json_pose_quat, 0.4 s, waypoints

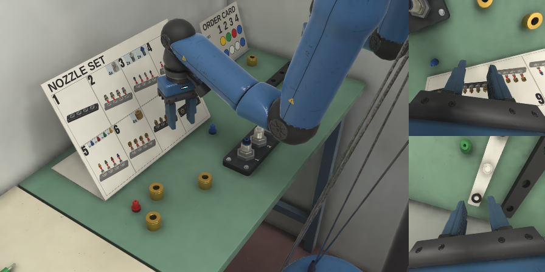R 364 -431 55, -1 0 -100, 87 50 -1, 40. L 466 144 123, 0 0 -100, 47 88 0, 40. Base. Camera -109 891 812, 44 -65 -62, -82 -57 1
{"right": {"position": [0.364, -0.431, 0.055], "rotation": [0.003, -0.500, -0.866, 0.001], "gripper": 0.040}, "left": {"position": [0.466, 0.144, 0.123], "rotation": [0.002, -0.243, -0.970, 0.001], "gripper": 0.040}, "base": [0.000, 0.000, 0.000]}

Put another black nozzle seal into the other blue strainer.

{"right": {"position": [0.364, -0.431, 0.027], "rotation": [0.000, -0.500, -0.866, 0.000]}}
